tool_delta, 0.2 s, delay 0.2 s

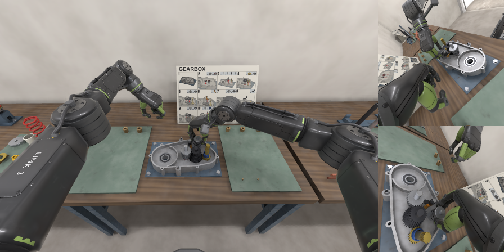R 38 487 434, 2 100 -3, -77 4 64, 26, tips 15 25 124, 24 66 126, 7 66 125, -10 42 56, -22 41 51. L -153 432 508, 0 100 0, -97 0 22, 13, tips 18 -27 106, 17 -67 108, 7 -44 74, -10 -40 66, -22 -39 60. Base. Head 0 43. Camera 558, 0 68 73, 100 0 0

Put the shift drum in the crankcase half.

R500500501500500500502t500498500i500502500m500502500r500500500l501500500 L500500500500500500501t500500500i500500499m500500500r500500500l500500500 B500500500 E501500
